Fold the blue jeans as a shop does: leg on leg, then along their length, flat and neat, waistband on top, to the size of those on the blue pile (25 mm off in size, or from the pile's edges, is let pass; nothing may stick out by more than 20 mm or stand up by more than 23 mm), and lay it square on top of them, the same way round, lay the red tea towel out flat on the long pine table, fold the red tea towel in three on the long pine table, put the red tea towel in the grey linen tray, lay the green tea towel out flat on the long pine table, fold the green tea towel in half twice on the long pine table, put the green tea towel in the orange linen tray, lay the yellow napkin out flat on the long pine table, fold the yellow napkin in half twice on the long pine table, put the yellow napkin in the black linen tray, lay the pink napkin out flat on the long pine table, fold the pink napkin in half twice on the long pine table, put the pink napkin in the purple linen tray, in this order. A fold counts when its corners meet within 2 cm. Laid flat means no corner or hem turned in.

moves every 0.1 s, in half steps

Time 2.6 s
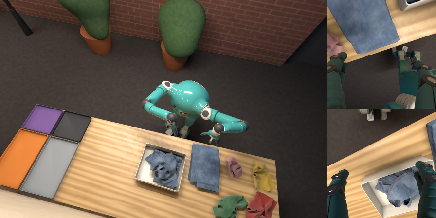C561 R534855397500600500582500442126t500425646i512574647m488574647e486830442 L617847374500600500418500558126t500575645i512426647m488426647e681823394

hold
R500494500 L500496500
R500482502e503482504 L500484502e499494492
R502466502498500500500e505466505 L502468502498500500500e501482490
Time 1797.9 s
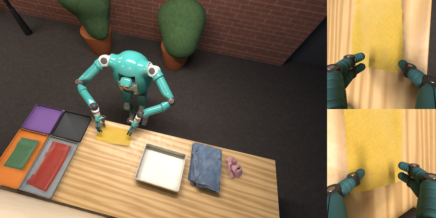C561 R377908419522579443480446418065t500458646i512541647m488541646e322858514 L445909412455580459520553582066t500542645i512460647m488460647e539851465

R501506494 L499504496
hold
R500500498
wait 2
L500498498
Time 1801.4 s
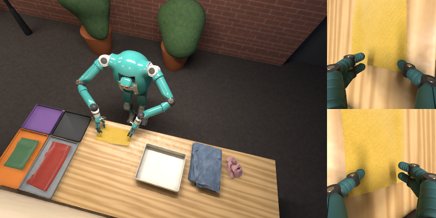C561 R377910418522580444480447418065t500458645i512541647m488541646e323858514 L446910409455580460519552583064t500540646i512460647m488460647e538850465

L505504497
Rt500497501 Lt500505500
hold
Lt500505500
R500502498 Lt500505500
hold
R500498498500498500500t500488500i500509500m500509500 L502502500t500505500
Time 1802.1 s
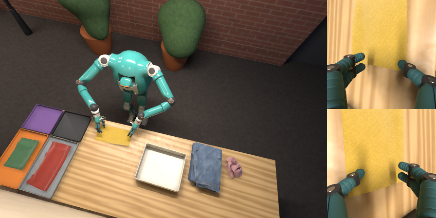C561 R377910418522580444481447417066t500458646i512541647m488541647e323858513 L446910409455580460519553583065t500541645i512460647m488460647e539850465

R500490500t500480499i500514500m500513500 L501498498
R502482500500500502500t500479498i500512500m500512500 L500490498t500506500
R504476499502500501500t500483498 L498482500
R509478496507500502500t500490498 L499480504496500501500t500500501
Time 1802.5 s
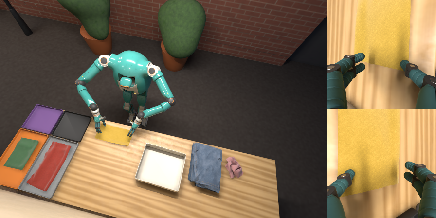C561 R377906418522581445481448417100t500436644i512553647m488553647e323856512 L446907409455580459520553583070t500546645i512460647m488460647e539849464

R517486492515502503500t500503501 L500484508494500501500t500497500
R526494490519502504500t500509501 L503488512494500501500t500496500
R532496486521502503500 L505488513494500501500
R537498485521504503500 L506490515494500501500
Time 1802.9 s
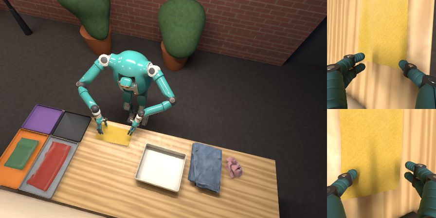C561 R383905416519588457481460410094t500443645i512554647m488554647e328853504 L447904411455577456519557580066t500543646i512460647m488460647e541849466

R539500484522504505500t500502500 L506494517
R539500484522502505500 L507494521496500501500
R539498484522502505500 L505494521494500501500
R536500485519502504500 L505494521494500501500
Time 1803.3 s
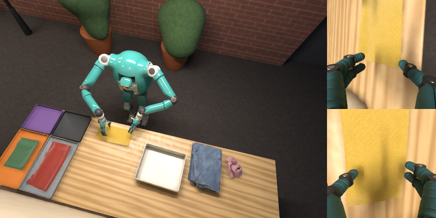C561 R391904413515595471480474405093t500444645i512554647m488554647e340849493 L448903416454575453519560578066t500543646i512460647m488460647e544849468

R532502486519504504500 L507494521494500501500
R530508487522504505500 L507494519492500502500
R528514487522502505500 L507496519492500502500
R524518488519502504500 L505494519494500501500
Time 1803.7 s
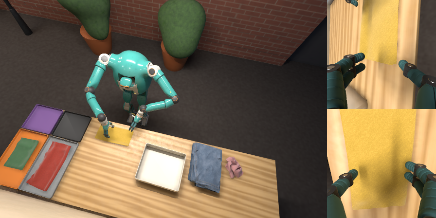C561 R398907410512598486479489403093t500444645i512554647m488554647e353846485 L450901420453572449518564574066t500543646i512460647m488460647e548850471

R520516489517502504500 L504496518494500501500
R517512492513502503500 L503496514494500501500
R511510495509502502500 L504500509
R506508499 L503500505498500500500
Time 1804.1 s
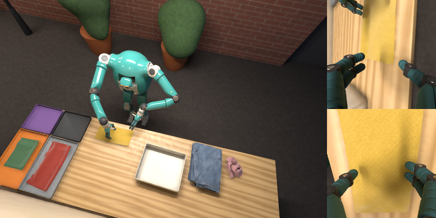C561 R401909409510599495478498403093t500444645i512554647m488554647e365844480 L450901422453570447517567572066t500543646i512460647m488460647e550851473

hold
hold
hold
R500502500 L499500504
R502506500 L496500511
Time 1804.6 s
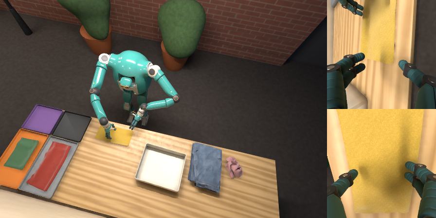C561 R401909409510599495478497403093t500444645i512554647m488554647e366844480 L450901423452570446517567572066t500543646i512460647m488460647e550851474

R502510500 L494498518
R500512500 L493498522
R498512500 L492500527
R500512500 L494504526
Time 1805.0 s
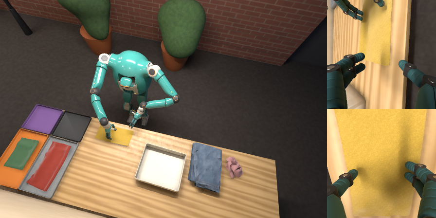C561 R401912409510599495478497403093t500444645i512554647m488554647e367845480 L449900427452570446517567572066t500543646i512460647m488460647e550853474

R500514500 L494502526
R500514500 L494500526
R500510500 L493500522
R500506500 L495502515
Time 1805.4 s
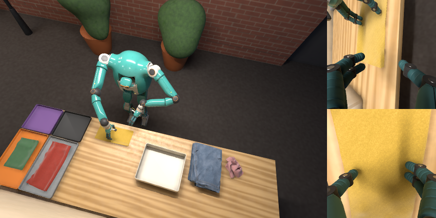C561 R401914409510599495478497403093t500444645i512554647m488554647e368846480 L448900433452570446517567572066t500543646i512460647m488460647e549855475

hold
R500502500
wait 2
L500500500
R500502500
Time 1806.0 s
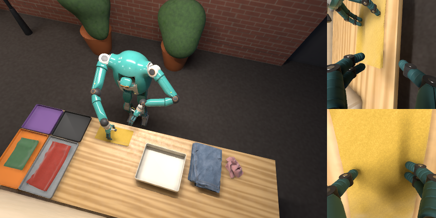C561 R401915409510599495478497403093t500444645i512554647m488554647e368846480 L447901434452570446517567572066t500543646i512460647m488460647e549855475

R500504500
R500506500
R500506500
R500506500
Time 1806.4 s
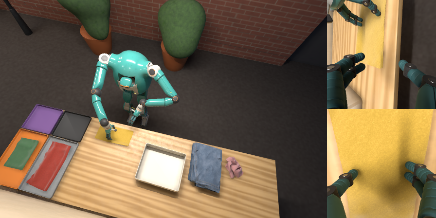C561 R401915409510599495478498403093t500444645i512554647m488554647e368846480 L447901434452570446517567572066t500543646i512460647m488460647e549855475

Rt500501501
hold
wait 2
R500506500500502500500
R500504500500506500500
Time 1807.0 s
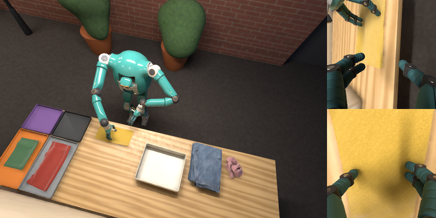C561 R401915409510599496477498403092t500445646i512554647m488555646e369846480 L447901434452570446517567572066t500543646i512460647m488460647e549855475

R502504500499512502500
R500504500499518502500
R500504500498522500500
R501504498498526500500
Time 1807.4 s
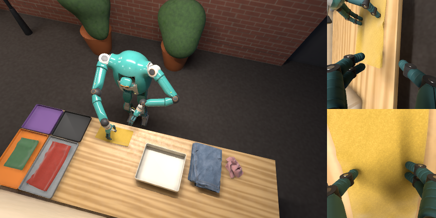C561 R401915409509599495466498406093t500445646i512554647m488555646e368847480 L447901434452570446517567572066t500543646i512460647m488460647e549855475

R503504497498526500500
R503504497498526500500t500501500
R502504500498526500500
R504504499498528500500
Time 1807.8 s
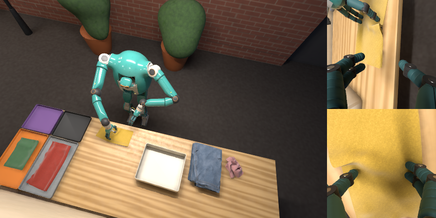C561 R402915409508599493449498414092t500445646i512554647m488555647e368847481 L447901434452570446517567572066t500543646i512460647m488460647e549855475

R503506497498528500500
R505504497498526500500
R503504497499526502500
R505506497499526502500
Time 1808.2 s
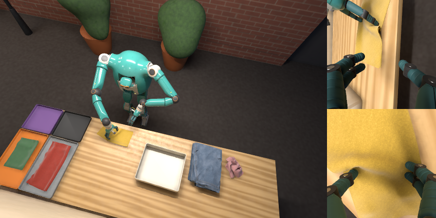C561 R402915408506599491433498426092t500445645i512554647m488554647e368847481 L447901434452570446517567572066t500543646i512460647m488460647e549855475

R505506497500526500500
R505504495500528500500t500501500
R505504495499528502500
R505504497499526502500
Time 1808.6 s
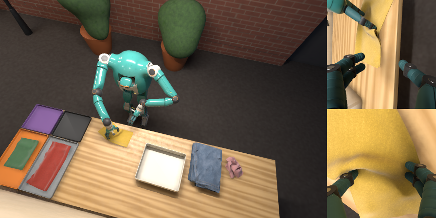C561 R404915407505599491420498440092t500445645i512554647m488555646e370847480 L447901434452570446517567572066t500543646i512460647m488460647e549855475

R504504499498526500500
R504504499498526500500
R505504497500526502500
R505506497500528502500
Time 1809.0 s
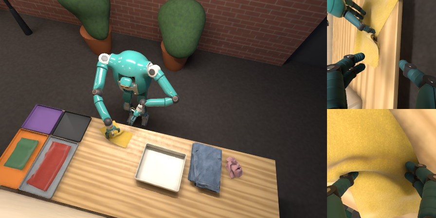C561 R405915407503599490410498456092t500445645i512554647m488555647e372847480 L447901434452570446517567572066t500543646i512460647m488460647e549855475

R505506497499528502500
R506504499499526502500
R506504499500526502500
R505506497500526502500t500500501
